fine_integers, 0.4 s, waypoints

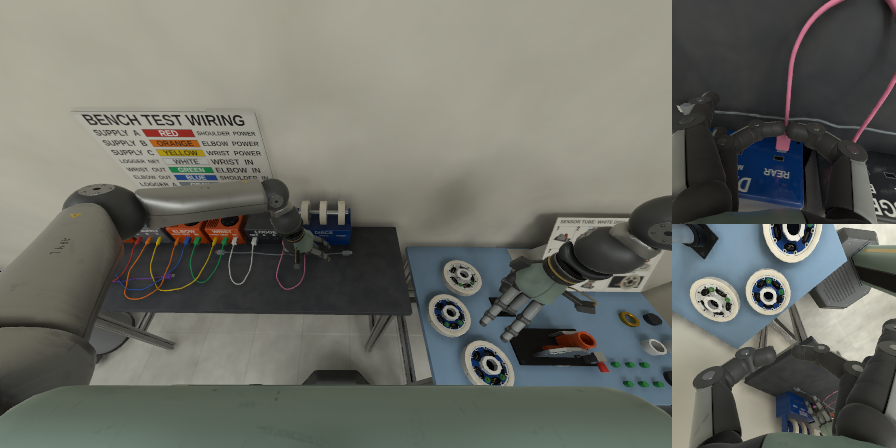R 338 -403 163, 5 17 -98, -81 59 6, 15, tips 0 -17 129, 23 103 129, 0 16 131, -23 99 133. L 535 104 35, 15 -10 -98, 0 99 -10, 0, tips 0 11 129, 23 -78 145, 0 -6 131, -23 -78 145. Base. Head 0 51. Camera 130 -1 703, 63 0 -78, 0 -100 0
33832,-40330,16345,-13557,26886,1944,1544,0,-1746,12862,2303,10265,12896,0,1568,13056,-2303,9863,13268,53499,10428,3469,-107,29909,-1519,0,0,1081,12872,2303,-7773,14465,0,-622,13080,-2303,-7765,14484,0,0,0,17,8902

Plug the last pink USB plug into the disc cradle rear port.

33861,-40370,16315,-13560,26873,1947,1575,0,-1780,12872,2303,10258,12904,0,1616,13016,-2303,10271,12871,55484,10225,3639,-302,30338,-1245,12,0,632,12602,2303,-7799,14473,0,130,12622,-2303,-7775,14476,4,21,2,29,8878
